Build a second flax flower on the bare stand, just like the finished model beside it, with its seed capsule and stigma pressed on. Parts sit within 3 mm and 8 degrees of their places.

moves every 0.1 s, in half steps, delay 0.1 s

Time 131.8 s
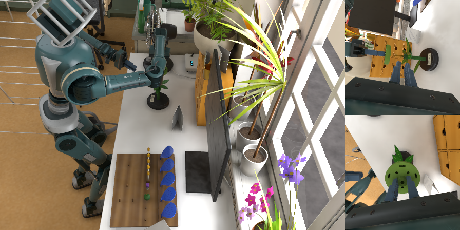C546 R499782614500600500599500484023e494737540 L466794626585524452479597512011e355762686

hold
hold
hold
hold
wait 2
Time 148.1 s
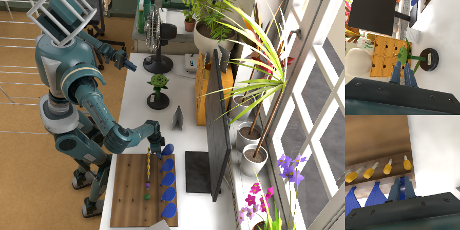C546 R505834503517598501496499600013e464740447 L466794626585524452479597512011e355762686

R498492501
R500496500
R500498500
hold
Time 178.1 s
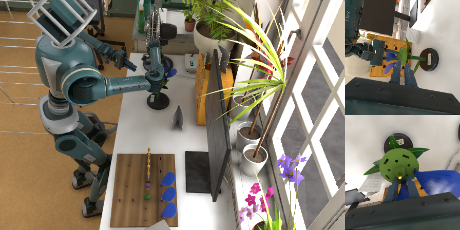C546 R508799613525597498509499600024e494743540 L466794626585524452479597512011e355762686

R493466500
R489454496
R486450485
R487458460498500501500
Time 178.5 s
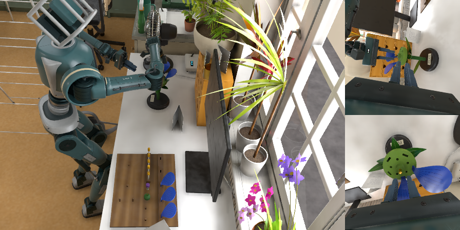C546 R506792613525597498509499600024e494740540 L466794626585524452479597512011e355762686

R487474432500498503500
R487488415500498503500
R485494406500498503500
R487496402498498504500
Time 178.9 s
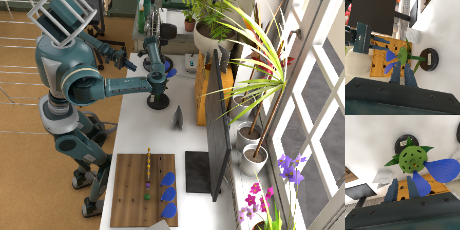C546 R503785600524597499507499600024e498737527 L466794626584524452479597512011e355762686

R491500402499496506500
R495510404
R499520408500498503500
R501524407498496504500
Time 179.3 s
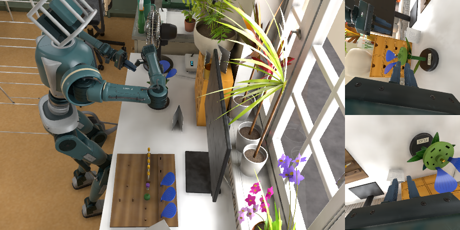C546 R501785579522597500505499600024e499738506 L466794626584524452479597512011e355762686

R499524408
R499524408498498501500
R498524407498498501500
R499522408500496503500
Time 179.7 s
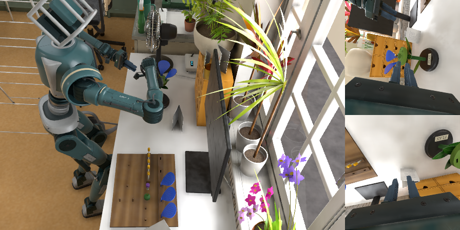C546 R500790559521598500503500600024e494740485 L466794626584524452479597512011e355762686

R499524408
R500526410500498503500
R500528410500498503500
R500526413
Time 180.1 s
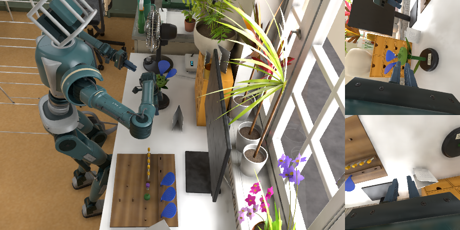C546 R500796539519598500501500600024e483740465 L466794626584524452479597512011e355762686

R501526412498496501500
R503524413498496501500
R503522413500498503500
R503524413500498503500
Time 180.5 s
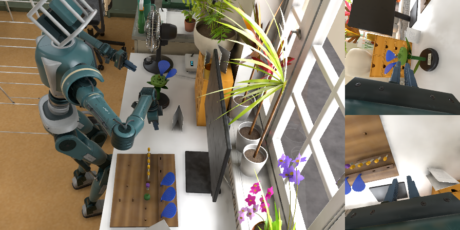C546 R500801520518598500498500600024e467738449 L466794626584524452479597512011e355762686

R507526412
R507528412
R504530412500500500500
R505530409e439484478
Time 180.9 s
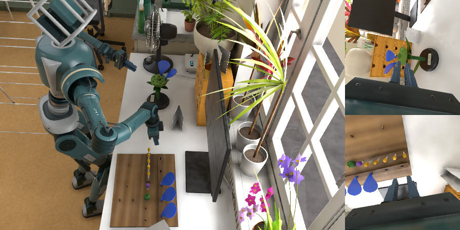C546 R501807500517599500497500600024e451733441 L466794626585524452479597512011e355762686

R507530410
R506528411
R501530412500500500500
R504530415
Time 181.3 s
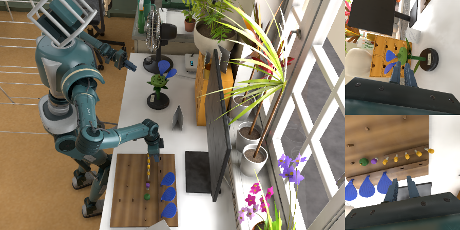C546 R502814481517599501497500600024e440729437 L466794626584524452479597512011e355763686

R505532424e482498496
R505540444
R505546466
R506546485
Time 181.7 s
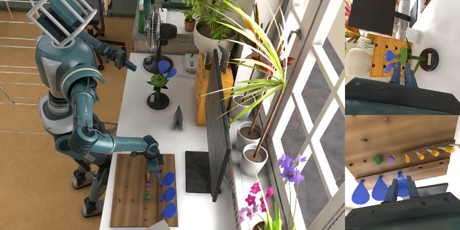C546 R503821464517599501497499600024e436728436 L466794626585524452479597512011e355762686

R509540498
R507528502
R503516500
hold
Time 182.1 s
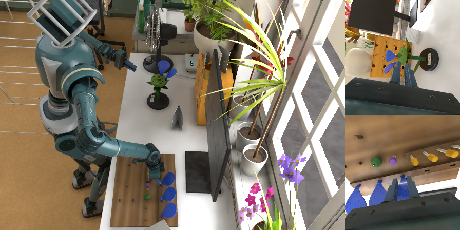C546 R505829463517599501497500600024e442730438 L466794626585524452479597512011e355762686

R500502500
hold
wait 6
R500504500
R502508499
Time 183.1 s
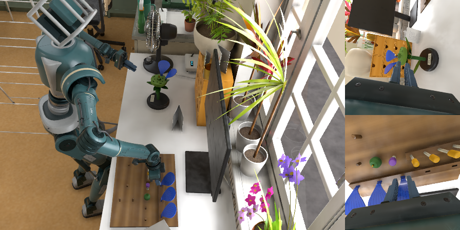C546 R505831463517599501497500600024e442730438 L466794626585524452479597512011e355762686

R503514500
R503518500500498500500
R503522500
R504522499
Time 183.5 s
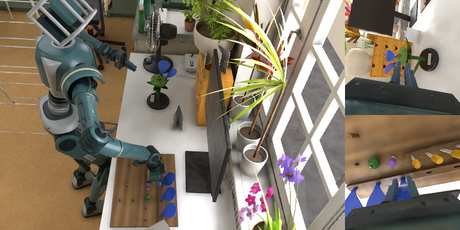C546 R505834463517599501496500600024e444731438 L466794626585524452479597512011e355762686

R503516500
R501508502
R501504502
hold
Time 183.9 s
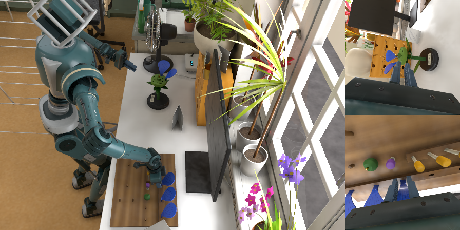C546 R506837463517599501496500600024e447732439 L466794626585524452479597512011e355762686

hold
hold
R500500500500500500493
hold
R500500500500500500493
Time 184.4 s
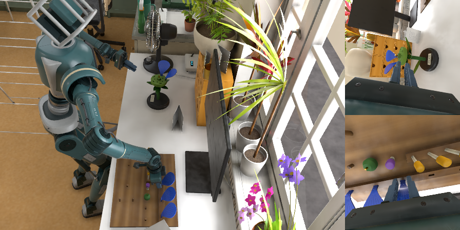C546 R506837463517599501496500600020e447732439 L466794626585524452479597512011e355762686

hold
R502500499500500500494
hold
hold
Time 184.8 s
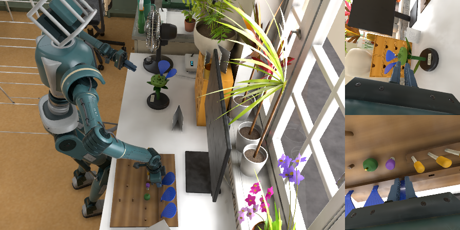C546 R506837463517599501496500600013e447732439 L466794626585524452479597512011e355762686

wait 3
R500498500
R501494502
R501490502
R500488500
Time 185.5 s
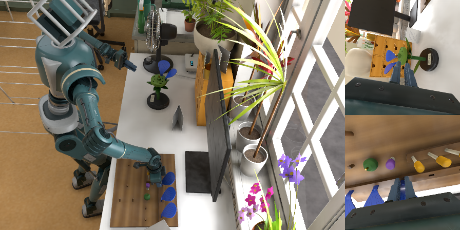C546 R506837463517599501496500600013e447732439 L466794626585524452479597512011e355762686

R500488500
R500486500
R500484500
R500482500
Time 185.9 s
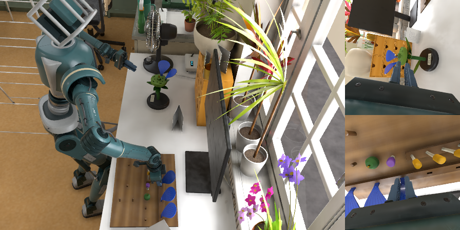C546 R506834463517599501496500600013e445731439 L466794626585524452479597512011e355762686

R500484500
R499484498
R500476500
R500464503e475498494
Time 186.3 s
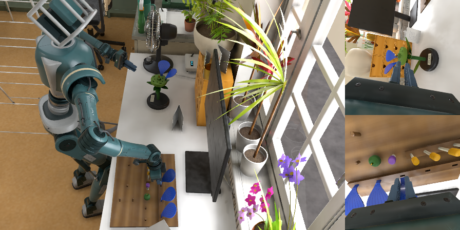C546 R506831463517599501496500600013e443730438 L466794626585524452479597512011e355762686

R498454507500502500500
R498448517500506500500
R498450537500512500500
R496454558500516500500
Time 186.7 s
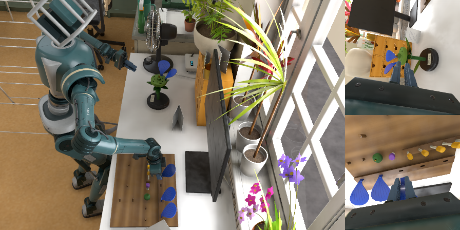C546 R506821465517599500498500600013e438728437 L466794626585524452479597512011e355763686

R496460575500522500500
R497466587500524497500
R498466594500524497500
R497466592499524498500
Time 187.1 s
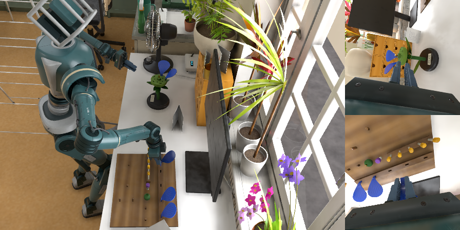C546 R505812480518598498514500599013e441729438 L466794626585524452479597512011e355763686

R497466592500524500500
R495468591500524500500
R494468589500526497500
R494466589500526497500
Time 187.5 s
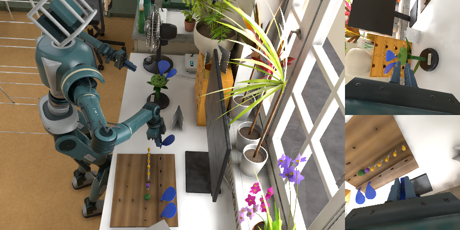C546 R504804500518598494531500595013e455734442 L466794626585524452479597512011e355763686

R496468588499528498500e584516555
R499472588500530500500
R500476587500532500500e582510573
R499478583499532498500
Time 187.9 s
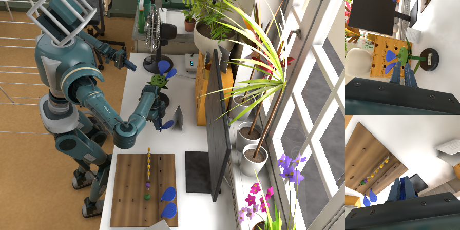C546 R503797520518598490551500586013e473738454 L466794626585524452479597512011e355762686

R501478584499532498500
R499482588499534498500
R497480592499534498500
R495478591499534498500e547492600
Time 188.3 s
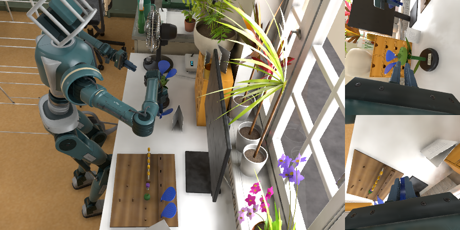C546 R503793538515598484571500571013e488741473 L466794626585524452479597512011e355762686

R497476590500534497500e540470600 Le500502503
R500478590500534497500e531454599
R501476592500532500500e521450602
R501476594500532500500e512454603 Le500502500
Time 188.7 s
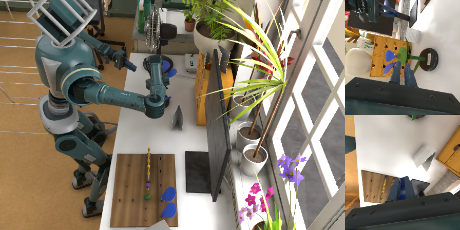C546 R502788558512597480586500550013e498736495 L466794626585524452479597512011e355762686

R498486591499528498500
R497490592499524498500e496482598
R499490593502516499500e489472596
R499494593502510499500
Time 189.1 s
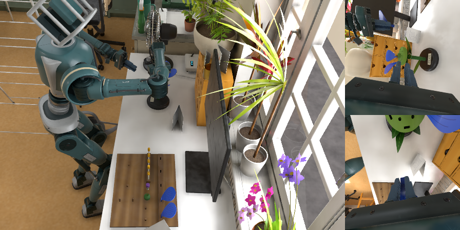C546 R502784579507597476595500530013e499728518 L466794626585524452479597512011e355763686

R498500591500508500500
R496512585500506500500
R498518571500504497500
R499524556
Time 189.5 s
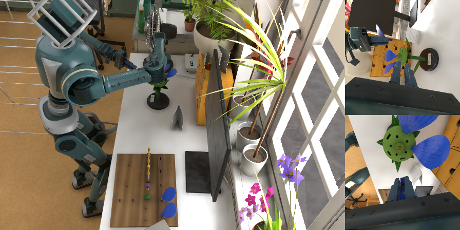C546 R501784599505597475597500523013e495727538 L466794626585524452479597512011e355763686

R501530532
R503534510
R503526500
R500516500
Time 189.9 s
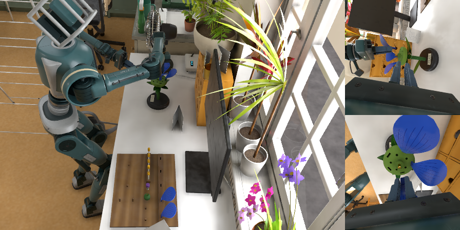C546 R501790607506597475597499523013e491731547 L466794626585524452479597512011e355763686

R498508501
hold
hold
R500498500500502500500
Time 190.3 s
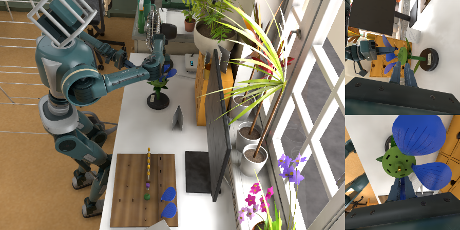C546 R501792607507597476597499523013e491732547 L466794626585524452479597512011e355763686

hold
R500500500
hold
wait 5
R500504503498498501500
